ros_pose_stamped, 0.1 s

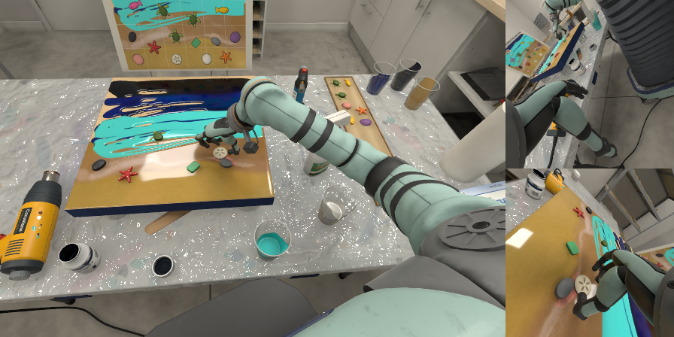R 489 -134 126, 0 0 -100, 65 76 0, 30, tips 13 10 91, 13 69 91, 6 36 62. L 270 518 101, -7 -3 -100, -41 91 0, 81, tips 13 16 100, 18 -95 101, 3 -95 102. Base. Head -25 50. Camera 117 -31 612, 49 -27 -83, -42 -91 5
right_pose: {position: {x: 0.4887, y: -0.1343, z: 0.1259}, orientation: {x: -0.348, y: -0.938, z: -0.002, w: 0.001}}
right_gripper: {position: 0.0304}
right_thumb: {thumb_x: 0.0129, thumb_y: 0.0097, thumb_z: 0.0907}
right_index: {index_x: 0.0129, index_y: 0.0690, index_z: 0.0913}
right_middle: {middle_x: 0.0057, middle_y: 0.0365, middle_z: 0.0625}
left_pose: {position: {x: 0.2704, y: 0.5181, z: 0.1008}, orientation: {x: 0.210, y: -0.977, z: 0.008, w: 0.037}}
left_gripper: {position: 0.0806}
left_thumb: {thumb_x: 0.0131, thumb_y: 0.0162, thumb_z: 0.1001}
left_index: {index_x: 0.0177, index_y: -0.0951, index_z: 0.1010}
left_middle: {middle_x: 0.0034, middle_y: -0.0951, middle_z: 0.1025}
base: {forward: 0.0000, left: 0.0000, turn_left: 0.000}
head: {pan: -0.435, tilt: 0.874}

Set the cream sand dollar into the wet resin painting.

right_pose: {position: {x: 0.4884, y: -0.1349, z: 0.1230}, orientation: {x: -0.342, y: -0.940, z: -0.001, w: -0.001}}
right_thumb: {thumb_x: 0.0129, thumb_y: 0.0094, thumb_z: 0.0905}
right_index: {index_x: 0.0131, index_y: 0.0691, index_z: 0.0914}
right_middle: {middle_x: 0.0056, middle_y: 0.0365, middle_z: 0.0626}
left_pose: {position: {x: 0.2705, y: 0.5181, z: 0.1008}, orientation: {x: 0.210, y: -0.977, z: 0.008, w: 0.037}}
left_thumb: {thumb_x: 0.0128, thumb_y: 0.0167, thumb_z: 0.0998}
left_index: {index_x: 0.0181, index_y: -0.0950, index_z: 0.1014}
head: {pan: -0.432, tilt: 0.873}
